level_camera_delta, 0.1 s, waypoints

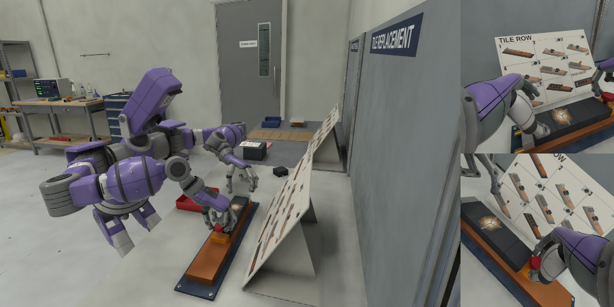R -57 481 679, -1 100 0, 99 1 -11, 32, tips 15 23 124, 24 69 125, 6 70 125, -10 42 60. L 17 459 867, 0 85 -53, -92 21 33, 68, tips 15 -5 124, 24 -88 126, 6 -88 125, -10 -40 66. Base. Camera 561, -2 35 94, 100 5 0

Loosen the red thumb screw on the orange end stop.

R500500501500530500501t500500501i500501501m500501501r500499504 L500500500500500500501t501500500i500500500m500500500r500500500 B500500500
